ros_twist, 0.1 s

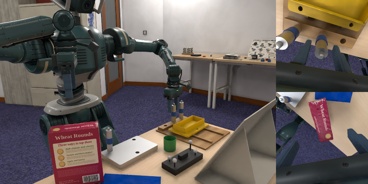R 350 -251 1072, 0 0 -100, 80 -60 0, 110. L 327 359 833, 0 0 -100, 0 -100 0, 48. Base. Camera 992 -625 1249, -66 70 -26, 73 68 -3

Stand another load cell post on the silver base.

right_twist: {linear: {x: 0.000, y: 0.000, z: 0.000}, angular: {x: 0.00, y: 0.00, z: 0.00}}
right_gripper: {position: 0.110}
left_twist: {linear: {x: -0.004, y: 0.001, z: -0.055}, angular: {x: 0.00, y: 0.00, z: 0.00}}
left_gripper: {position: 0.048}
cmd_vel: {linear: {x: 0.000, y: 0.000}, angular: {z: 0.00}}
